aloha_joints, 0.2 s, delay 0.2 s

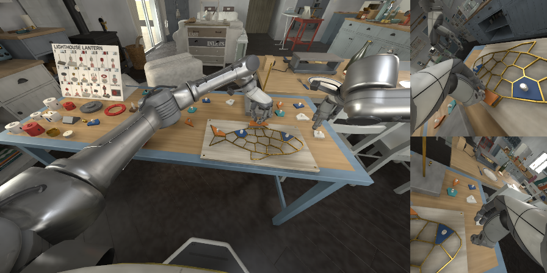R joints 110 86 -114 133 62 -73 106, 586 -360 108, 0 0 -100, 85 -53 0, 35, tips 14 25 134, 26 76 135, 7 77 135, -11 44 71. L joints 82 13 -52 62 105 -76 -60, 660 -173 43, 5 -15 -99, 47 88 -11, 3, tips 17 -39 134, 26 -58 136, 7 -57 136, -11 -47 60. Torso joints 554. Base. Head 7 45. Camera 136 8 441, 69 9 -71, 13 -99 0
[1.435, 0.223, -0.902, 1.082, 1.831, -1.319, -1.046, 0.03, 0.017, -0.039, 0.134, 0.026, -0.058, 0.136, 0.007, -0.057, 0.136, -0.011, -0.047, 0.060, 1.927, 1.508, -1.986, 2.316, 1.077, -1.267, 1.843, 0.34, 0.014, 0.025, 0.134, 0.026, 0.076, 0.135, 0.007, 0.077, 0.135, -0.011, 0.044, 0.071, 0.554, 0.000, 0.000, 0.000, 0.126, 0.792]

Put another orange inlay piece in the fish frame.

[1.421, 0.217, -0.894, 1.077, 1.830, -1.311, -1.084, 0.00, 0.013, -0.048, 0.131, 0.024, -0.051, 0.134, 0.006, -0.053, 0.134, -0.011, -0.047, 0.060, 1.927, 1.508, -1.986, 2.316, 1.077, -1.267, 1.843, 0.34, 0.014, 0.025, 0.134, 0.026, 0.077, 0.135, 0.007, 0.077, 0.135, -0.010, 0.043, 0.071, 0.554, 0.000, 0.000, 0.000, 0.126, 0.792]
